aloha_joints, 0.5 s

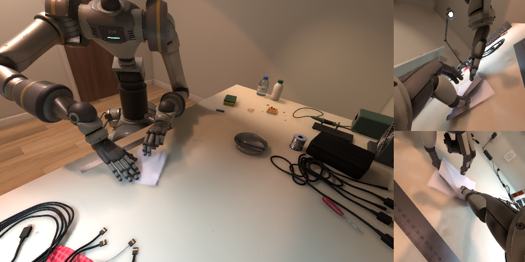R joints 97 22 -95 90 -121 46 -160, 643 55 737, -5 -7 -100, 55 83 -8, 26, tips 46 87 62, 22 120 82, 4 131 83, -15 123 80, -34 103 71. L joints 14 16 -6 122 13 -30 1, 611 161 774, 60 -14 -79, -76 19 -62, 39, tips 12 -13 105, 20 -66 106, 5 -65 105, -8 -34 56, -18 -32 50. Torso joints 148. Camera 1106 242 1202, -82 13 -56, 10 99 7
[0.239, 0.277, -0.108, 2.131, 0.232, -0.525, 0.012, 0.49, 0.012, -0.013, 0.105, 0.020, -0.066, 0.106, 0.005, -0.065, 0.105, -0.008, -0.034, 0.056, -0.018, -0.032, 0.050, 1.685, 0.383, -1.663, 1.565, -2.111, 0.806, -2.793, 0.32, 0.046, 0.087, 0.062, 0.022, 0.120, 0.082, 0.004, 0.131, 0.083, -0.015, 0.123, 0.080, -0.034, 0.103, 0.071, 0.148]

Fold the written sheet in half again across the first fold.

[0.233, 0.278, -0.108, 2.129, 0.232, -0.516, 0.010, 0.37, 0.012, -0.020, 0.105, 0.020, -0.059, 0.106, 0.005, -0.061, 0.105, -0.008, -0.035, 0.056, -0.018, -0.032, 0.050, 1.689, 0.376, -1.668, 1.555, -2.096, 0.822, -2.799, 0.13, 0.046, 0.087, 0.062, 0.022, 0.120, 0.082, 0.004, 0.121, 0.093, -0.015, 0.123, 0.081, -0.034, 0.104, 0.071, 0.147]
